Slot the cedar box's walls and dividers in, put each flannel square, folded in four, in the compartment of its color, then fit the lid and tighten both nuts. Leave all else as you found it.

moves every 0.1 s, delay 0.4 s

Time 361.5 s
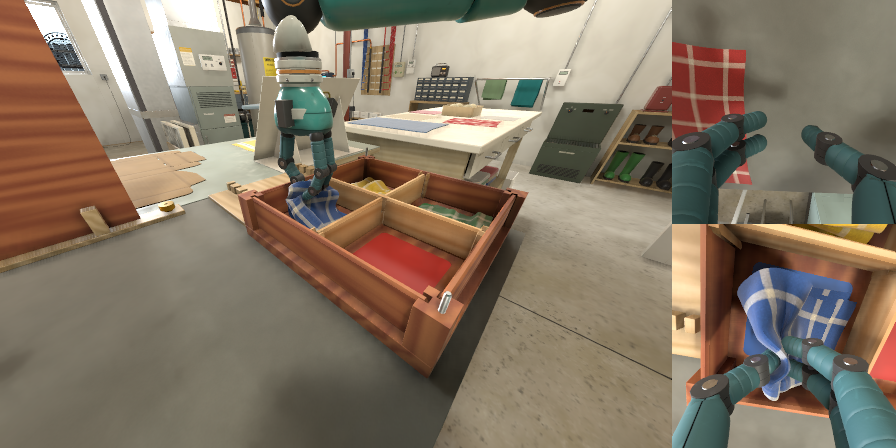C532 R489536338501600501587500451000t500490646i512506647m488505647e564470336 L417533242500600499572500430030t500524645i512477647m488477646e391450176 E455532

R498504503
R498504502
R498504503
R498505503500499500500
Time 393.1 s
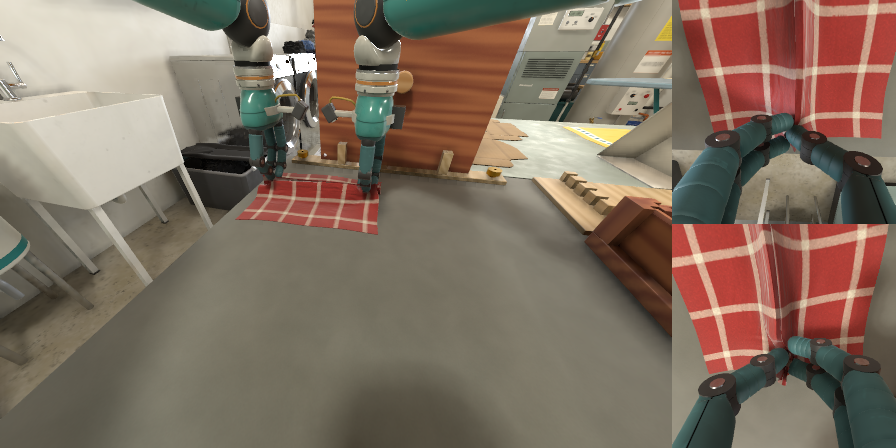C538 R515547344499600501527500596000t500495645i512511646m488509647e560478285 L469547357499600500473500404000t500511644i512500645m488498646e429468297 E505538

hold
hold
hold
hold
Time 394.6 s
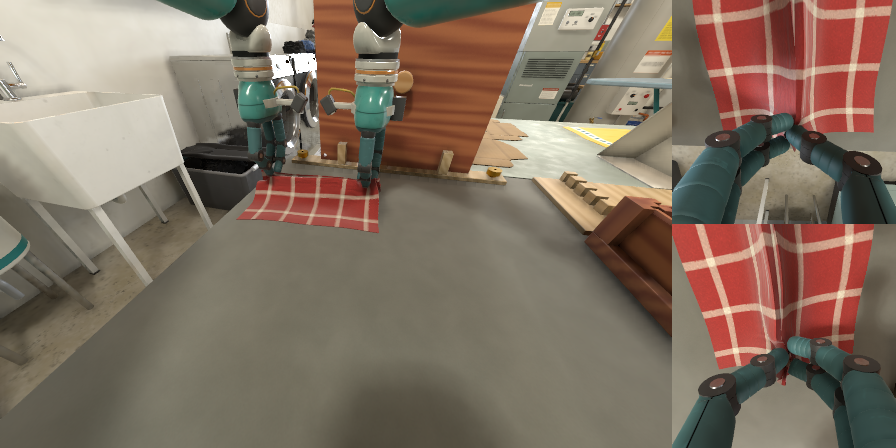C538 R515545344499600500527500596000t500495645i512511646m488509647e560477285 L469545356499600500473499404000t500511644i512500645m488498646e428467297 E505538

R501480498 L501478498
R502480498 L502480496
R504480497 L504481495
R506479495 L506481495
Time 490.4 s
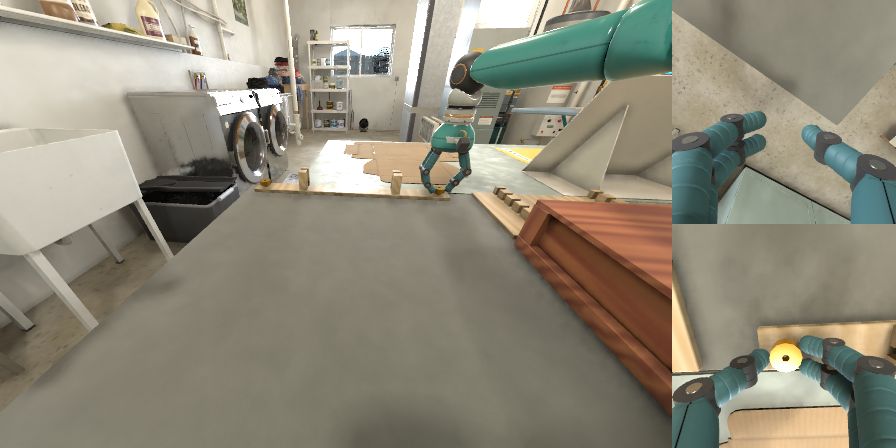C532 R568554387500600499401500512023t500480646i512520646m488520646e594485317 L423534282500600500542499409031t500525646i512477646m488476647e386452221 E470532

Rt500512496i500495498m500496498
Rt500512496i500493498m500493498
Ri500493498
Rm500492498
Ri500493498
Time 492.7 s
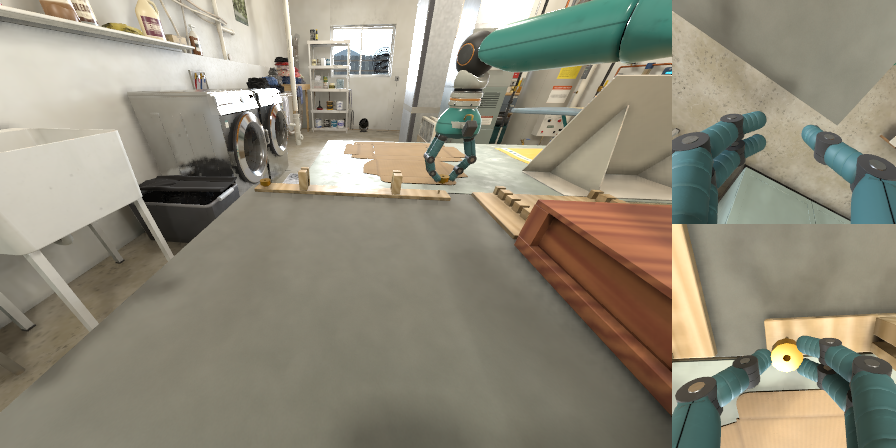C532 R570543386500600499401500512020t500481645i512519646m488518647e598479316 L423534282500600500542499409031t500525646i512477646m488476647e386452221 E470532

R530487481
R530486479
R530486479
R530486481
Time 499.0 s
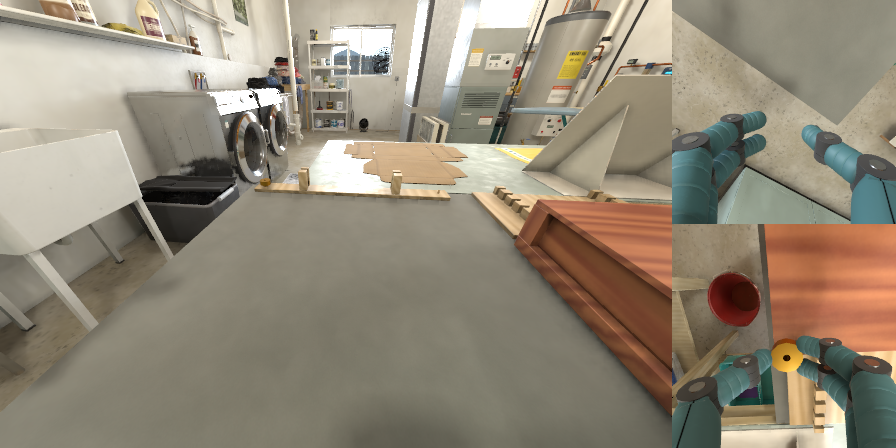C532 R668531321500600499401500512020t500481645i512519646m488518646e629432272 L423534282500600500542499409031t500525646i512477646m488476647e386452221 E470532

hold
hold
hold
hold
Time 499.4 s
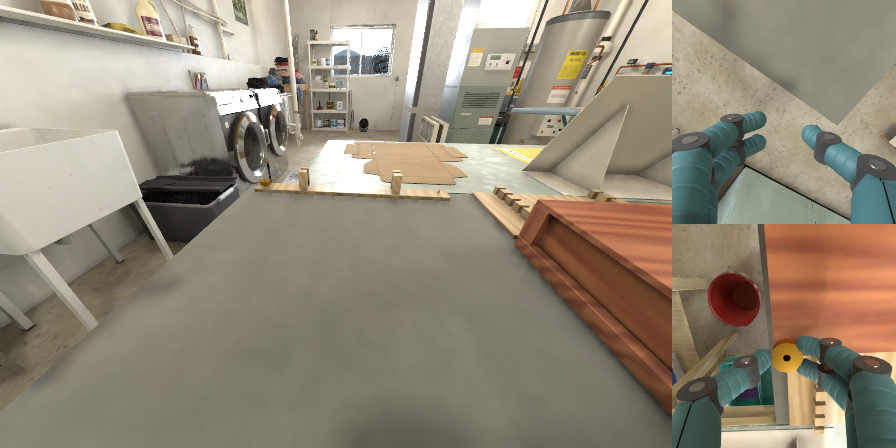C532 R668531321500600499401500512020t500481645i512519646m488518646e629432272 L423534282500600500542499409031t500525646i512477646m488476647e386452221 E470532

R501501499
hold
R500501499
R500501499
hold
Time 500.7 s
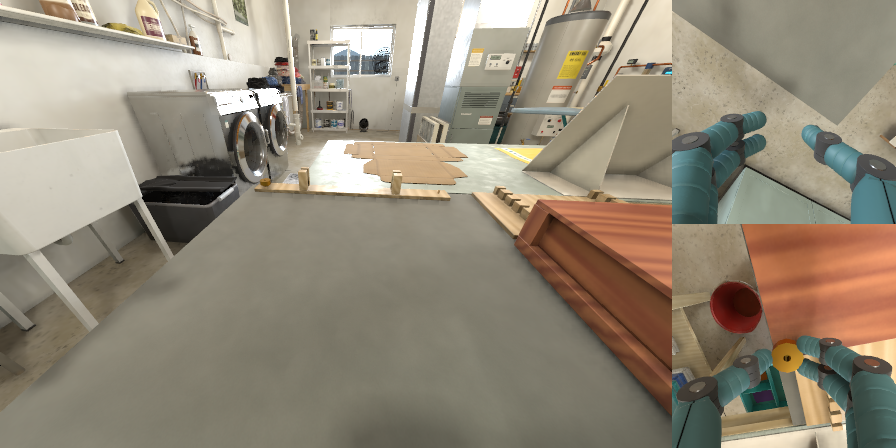C532 R668532321500600499406500534020t500482645i512519646m488519646e629432273 L423534282500600500542499409031t500525646i512477646m488476647e386452221 E470532

R500501499499519500500
R500501499499519500500
R500501499500520500500
R499500499500520500500
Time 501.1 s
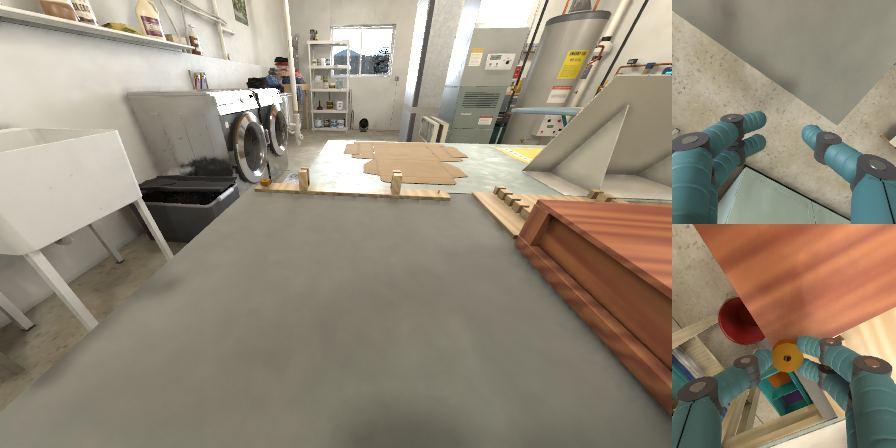C532 R668532321500600500420500560020t500482645i512519646m488519646e629431273 L423534282500600500542499409031t500525646i512477646m488476647e386452221 E470532

R499501499500519500500
R500501499500519500500
R500501499500520500500
R499501499500520500500
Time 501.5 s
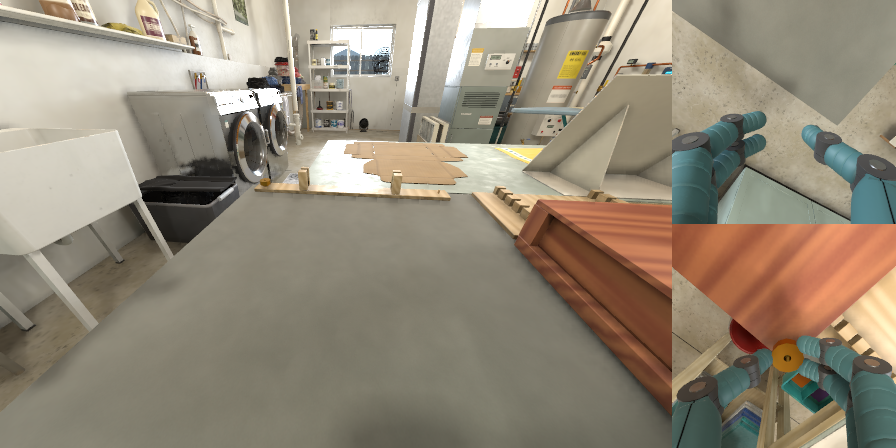C532 R668533321500600499441500581020t500482645i512519646m488519646e628431274 L423534282500600500542499409031t500525646i512477646m488476647e386452221 E470532

R499501499500520500500
R500501499500519500500
R500501499500519500500
R499501499500520500500
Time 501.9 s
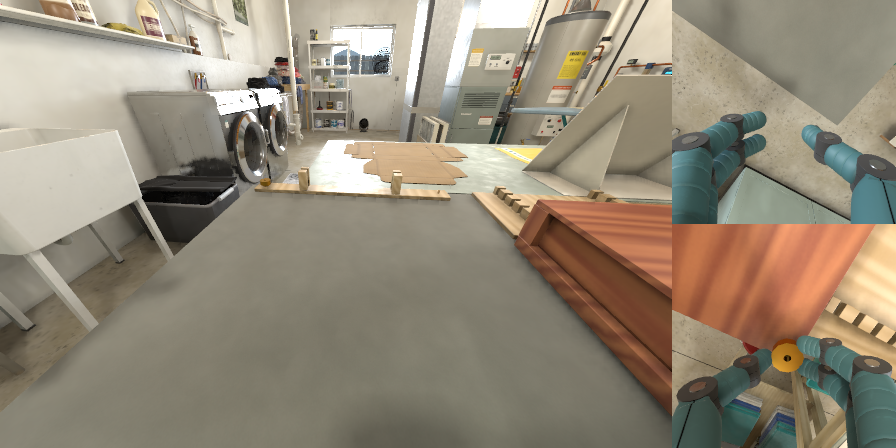C532 R668533320500600500468500595020t500482645i512519646m488519646e628431275 L423534282500600500542499409031t500525646i512477646m488476647e386452221 E470532

R499501499500520500500
R500501499499519500500
R500501499499519500500
R499501500500520500500
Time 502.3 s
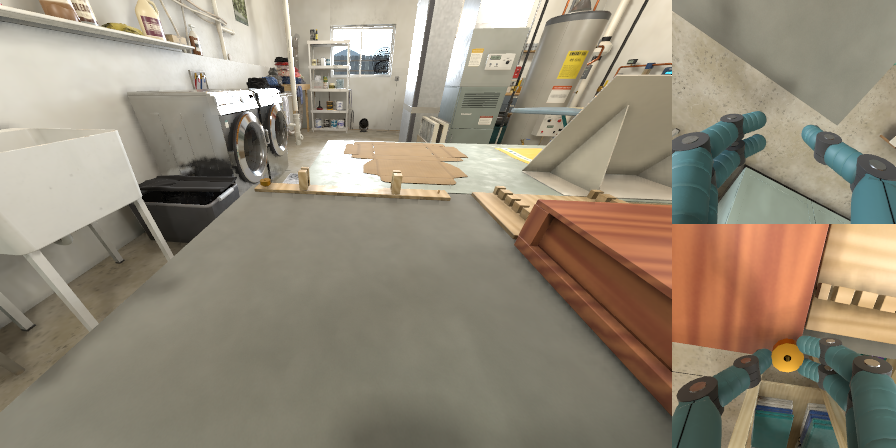C532 R668533320500600500497500600020t500482645i512519646m488519646e627431275 L423534282500600500542499409031t500525646i512477646m488476647e386452221 E470532

R500501500500520500500
R500501500500519500500
R500501500500519500500
R500501500500520500500
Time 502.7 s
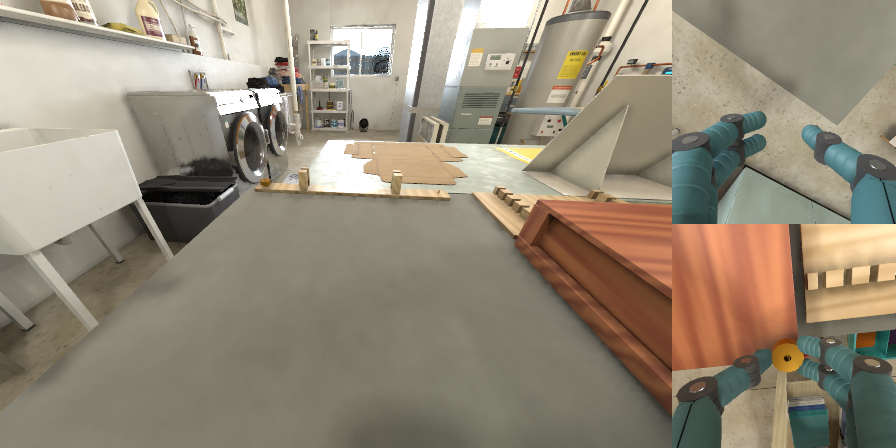C532 R668533320500600500526500597020t500482645i512519646m488519646e627430276 L423534282500600500542499409031t500525646i512477646m488476647e386452221 E470532

R500501500500520500500
R500501500500519500500
R500501500500519500500
R500501500500519500500
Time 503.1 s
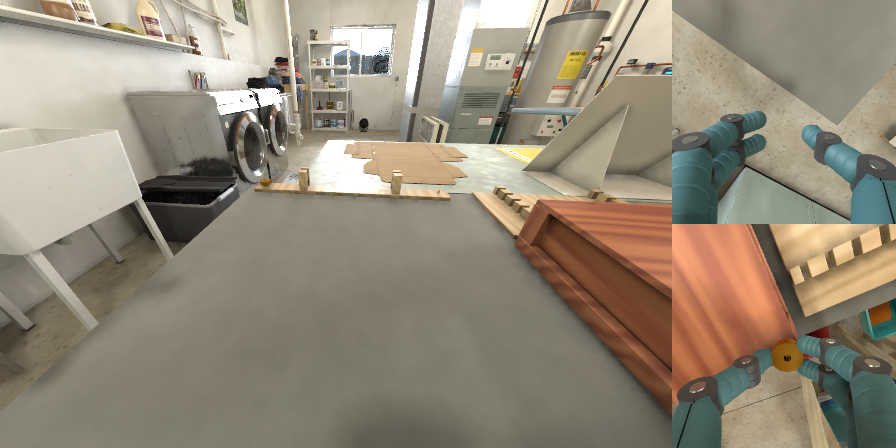C532 R667533321499600500553500585020t500482645i512519646m488519646e626430277 L423534282500600500542499409031t500525646i512477646m488476647e386452221 E470532

R500500500500520500500
R500501500500520500500
R500501500500519500500
R500500500500519500500
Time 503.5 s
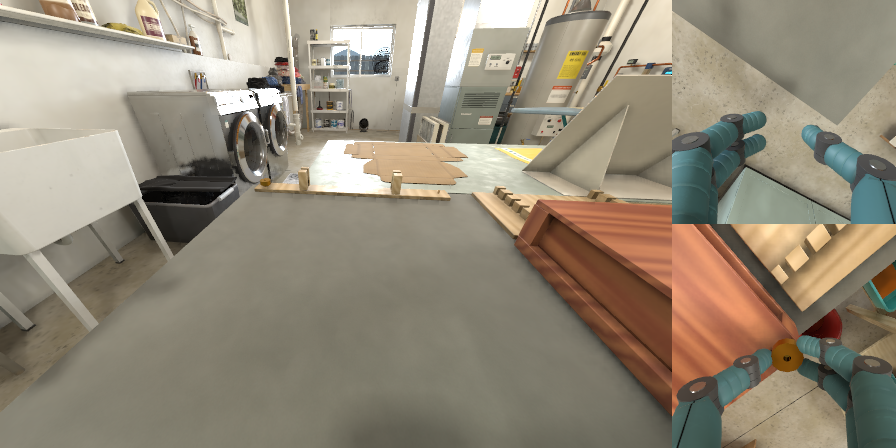C532 R667533321500600500575500566020t500482645i512519646m488519646e626430277 L423534282500600500542499409031t500525646i512477646m488476647e386452221 E470532

R500501500500520500500
R500501500500520500500
R500501500500519500500
R500501500500519500500
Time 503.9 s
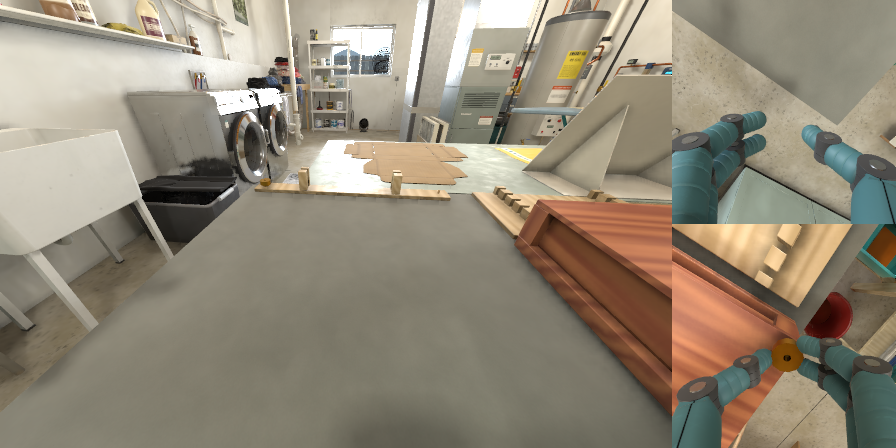C532 R667533321500600500591500541020t500482645i512519646m488519646e625430278 L423534282500600500542499409031t500525646i512477646m488476647e386452221 E470532

R501501500500519500500
R501501500500519500500
R500501500500515500500
R500501500500507500500
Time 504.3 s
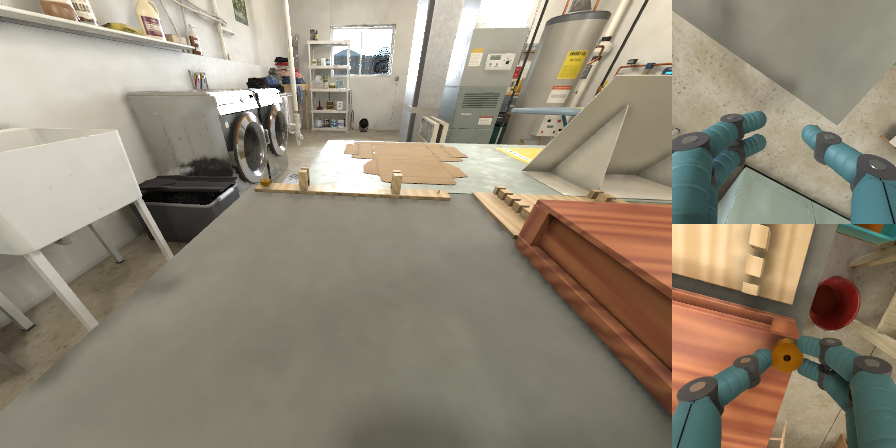C532 R667533321500600501599500512020t500482645i512519646m488519646e625430279 L423534282500600500542499409031t500525646i512477646m488476647e386452221 E470532

hold
hold
Rt500510496i500494498m500493498
hold
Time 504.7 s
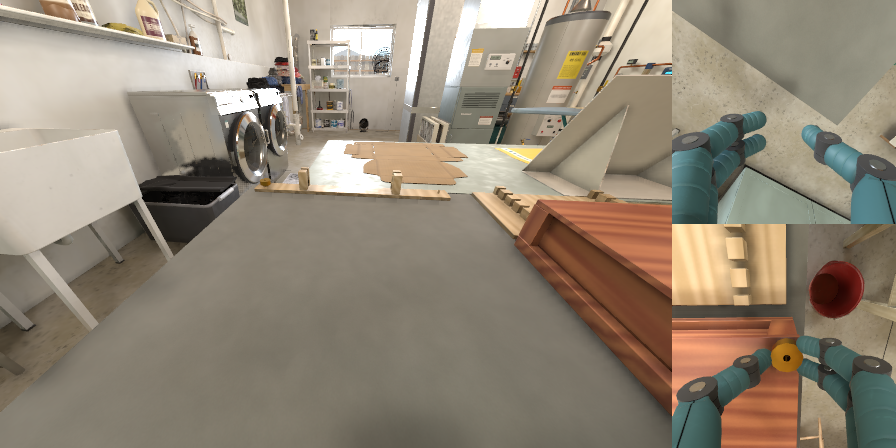C532 R667533321500600501600500491020t500481646i512519646m488518646e625430279 L423534282500600500542499409031t500525646i512477646m488476647e386452221 E470532

Rt500509496m500494498
Rt500509497
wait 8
R501500500500504500500
R501500500500510500500
R500501499500514500500
R500501499500515500500
R500500499500515500500
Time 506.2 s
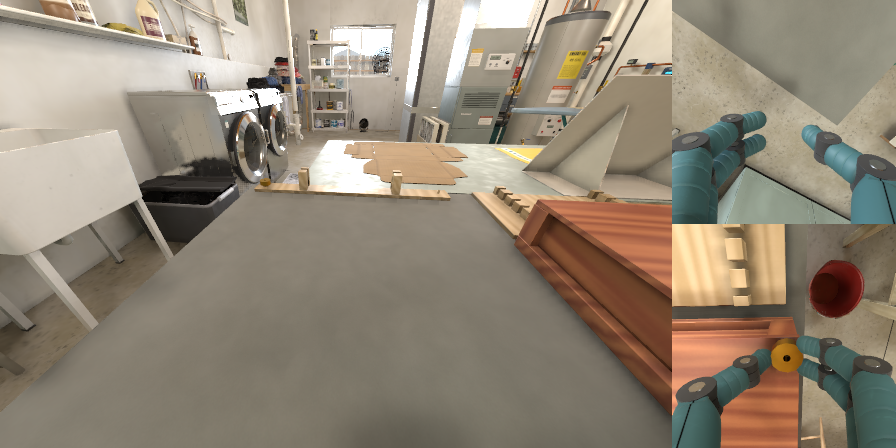C532 R667533321500600501599500489020t500481645i512519646m488519646e625430279 L423534282500600500542499409031t500525646i512477646m488476647e386452221 E470532

R500501499500515500500
R500501499500515500500
R500501499500516500500
R500501499500516501500
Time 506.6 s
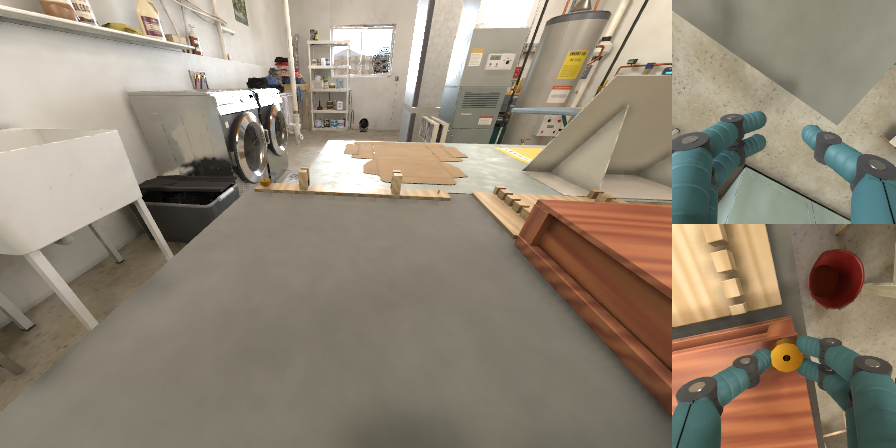C532 R667533321500600501595500468020t500481645i512519646m488519646e625430278 L423534282500600500542499409031t500525646i512477646m488476647e386452221 E470532

R500501499500515501500
R500501499499515500500
R500501499499515500500t500509497i500495499
R500501499500515500500
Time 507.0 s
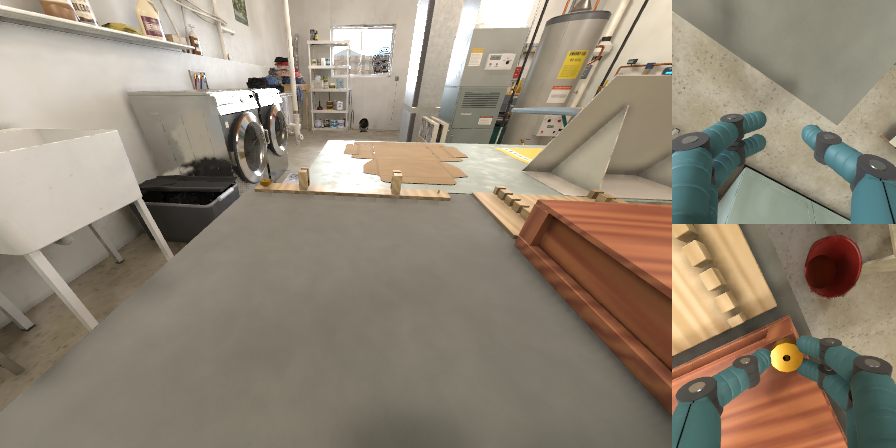C532 R667533322500600501584501446020t500481645i512519646m488518646e625430278 L423534282500600500542499409031t500525646i512477646m488476647e386452221 E470532

R500501499500515500500
R500501499500516500500
R500501499500516500500
R500501499499515500500
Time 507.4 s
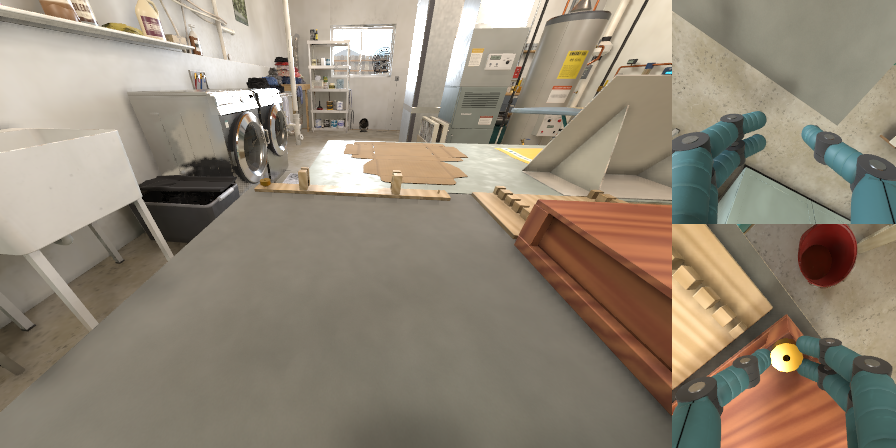C532 R667533322500600501570501429020t500481645i512519646m488518646e625430278 L423534282500600500542499409031t500525646i512477646m488476647e386452221 E470532

R500501499499515500500
R500501499500512500500
hold
hold
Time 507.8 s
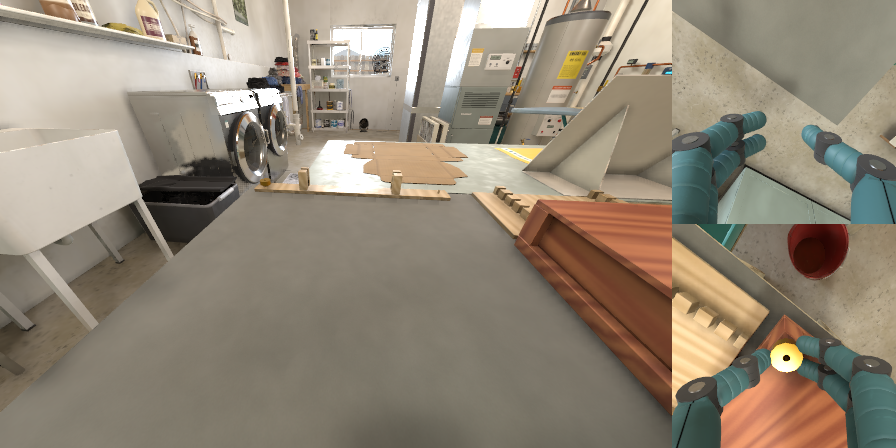C532 R667533322501600501552500414020t500481645i512519646m488518646e625430279 L423534282500600500542499409031t500525646i512477646m488476647e386452221 E470532

R500501499500503501500
R500501499500513501500
R500501499499524500500
R500501499499530500500
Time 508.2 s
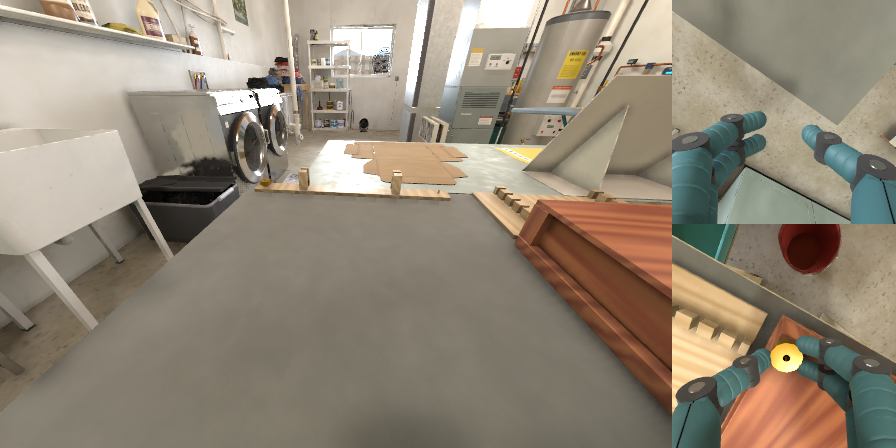C532 R667533322501600501542500409020t500481645i512519646m488518646e625430279 L423534282500600500542499409031t500525646i512477646m488476647e386452221 E470532

R500501499500531500500
R500501499500531500500
R500501499500529500500
R500501499500518501500
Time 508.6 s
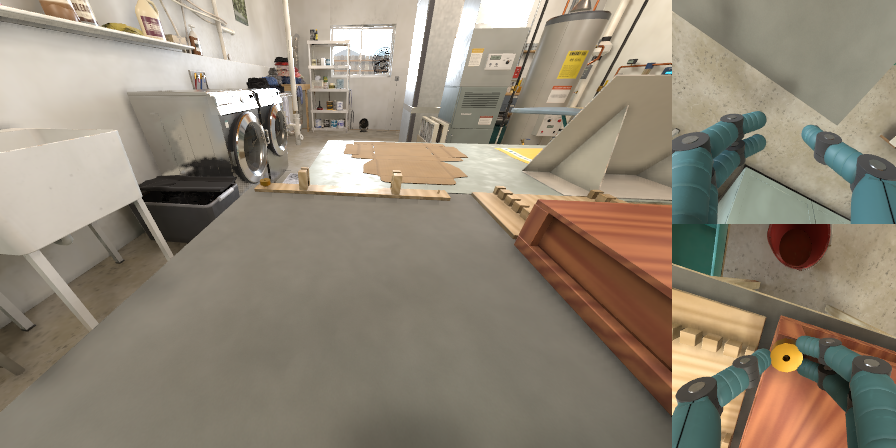C532 R667533322501600500513500401020t500481645i512518646m488518646e625430279 L423534282500600500542499409031t500525646i512477646m488476647e386452221 E470532

hold
hold
R500500500t500507498i500497499m500496499
Rt500502499i500499500m500499500
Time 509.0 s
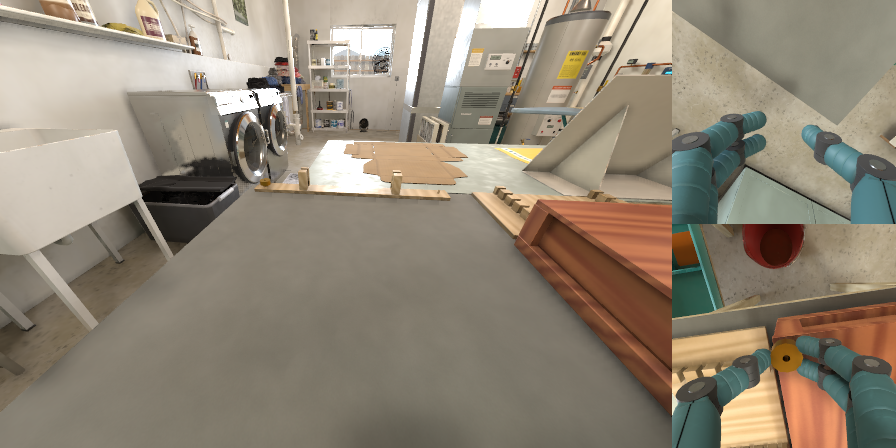C532 R668533322501600501474501403020t500481645i512518646m488518646e625430279 L423534282500600500542499409031t500525646i512477646m488476647e386452221 E470532

Rt500499500i500501500m500501500
Rt500498500i500502500m500502500
Rt500497500i500503500m500503500
Rt500497500i500504500m500504500
Ri500502500m500502500
Rt500498500i500501500m500501500
Ri500501500m500501500
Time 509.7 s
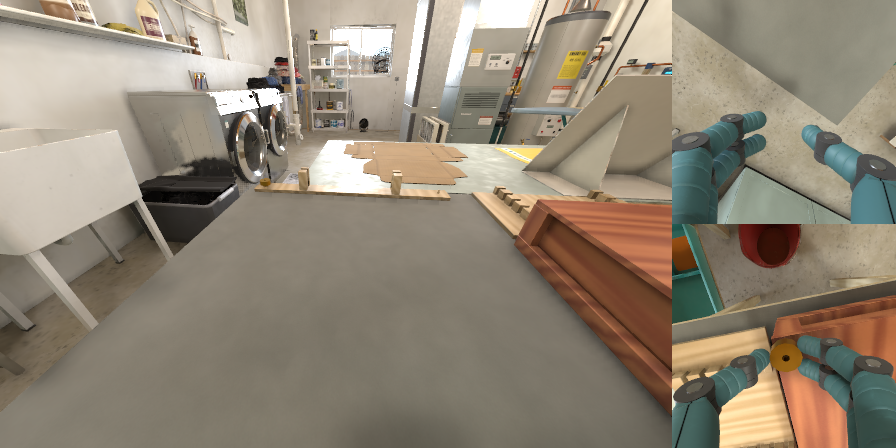C532 R668533322500600500474500403025t500478646i512521646m488521646e625431279 L423534282500600500542499409031t500525646i512477646m488476647e386452221 E470532

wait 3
R500500500500493500500
R500500499500481500500
R500500499500472500500
R500500499500470500500
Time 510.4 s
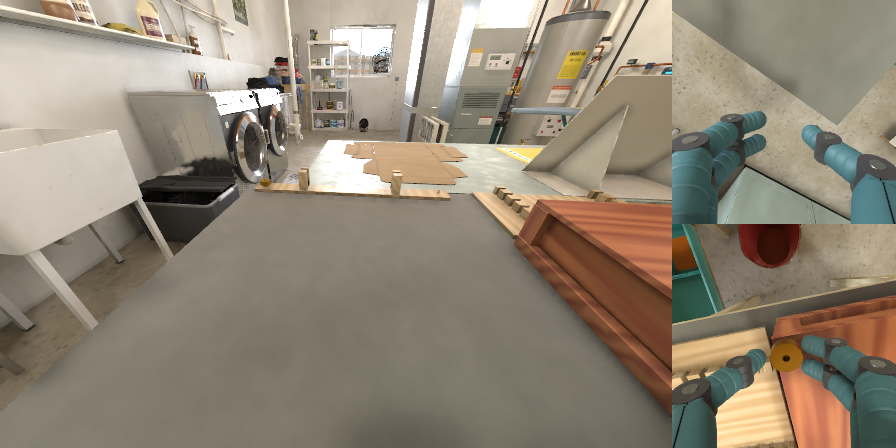C532 R668533322500600500474500403031t500475646i512523646m488524646e625431279 L423534282500600500542500409031t500525646i512477646m488476647e386452221 E470532

R500500499500470500500
R500500500501470500500
R500500500501470500500
R500500499500469500500
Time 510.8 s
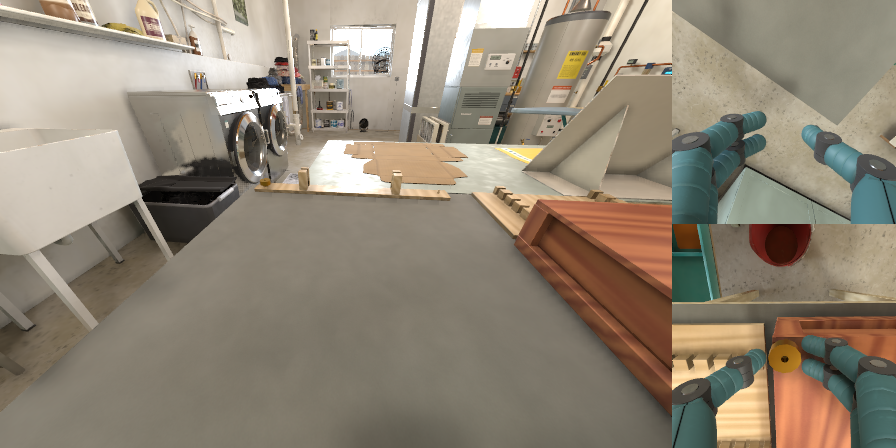C532 R668533322500600500505500400031t500475646i512523646m488524646e626431278 L423534282500600500542500409031t500525646i512477646m488476647e386452221 E470532

R500500500500469500500
R500500500500470500500
R500500500500470500500
R500500499500470500500
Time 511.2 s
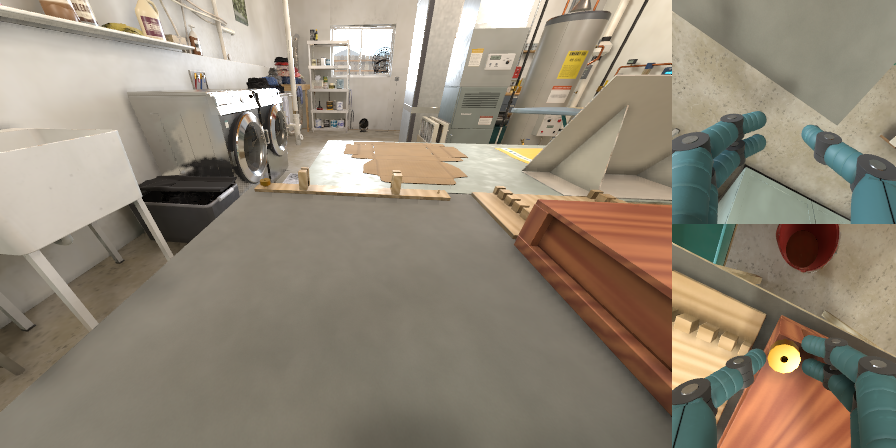C532 R667533321500600501549501413031t500475646i512523646m488524646e627431276 L423534282500600500542499409031t500525646i512477646m488476647e386452221 E470532

R500500499500470500500
R500500500500470500500
R500500500500469500500
R500500501500469500500
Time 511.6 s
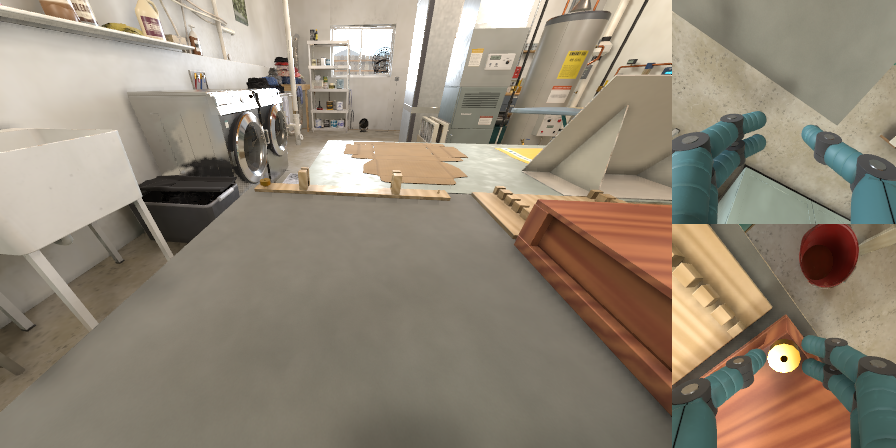C532 R668533321499600501583501444031t500475646i512523646m488524646e628432275 L423534282500600500542499409031t500525646i512477646m488476647e386452221 E470532

R500500501500470500500
R500500500500470500500
R500500500500470500500
R499499500500470500500
